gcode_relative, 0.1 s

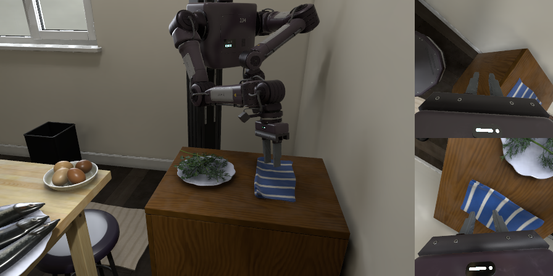R 647 -260 772, 22 -6 -97, -95 20 -23, 39. L 417 -31 754, 37 16 -91, 92 -18 34, 23. Camera 1173 -858 1192, -75 52 -41, 56 83 0

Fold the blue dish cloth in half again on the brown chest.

T1 G91 G1 X-2.1 Y4.7 Z-2.4 A1.2 B1.1 C-3.5 S39.3
T2 G91 G1 X-5.9 Y11.1 Z0.5 A2.7 B1.1 C-2.7 S22.7
